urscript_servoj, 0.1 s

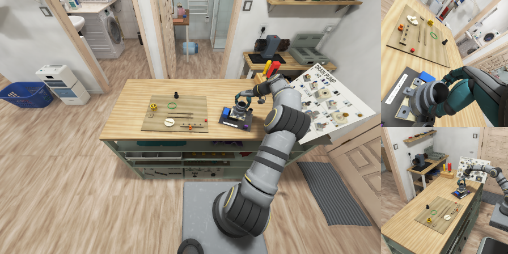R joints 32 48 11 61 31 63 -86, 594 -143 133, 2 -2 -100, 66 75 0, 51, tips 13 5 105, 20 67 105, 6 69 105. Torso joints 594. Base. Head 0 53. Camera 14 158 678, 60 0 -80, 0 -100 0
servoj([0.5545, 0.8384, 0.1887, 1.0582, 0.5332, 1.0920, -1.5074])
rq_move(95)
set_thumb([0.013, 0.005, 0.105])
set_index([0.020, 0.067, 0.105])
set_middle([0.006, 0.069, 0.105])
set_torso([0.594])
set_base([0.000, 0.000, 0.0000])
set_head([-0.0011, 0.9236])

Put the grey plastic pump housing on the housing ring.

servoj([0.5531, 0.8385, 0.1878, 1.0583, 0.5318, 1.0912, -1.5064])
rq_move(75)
set_thumb([0.013, 0.001, 0.105])
set_index([0.020, 0.072, 0.105])
set_middle([0.006, 0.074, 0.105])
set_head([0.0012, 0.9238])
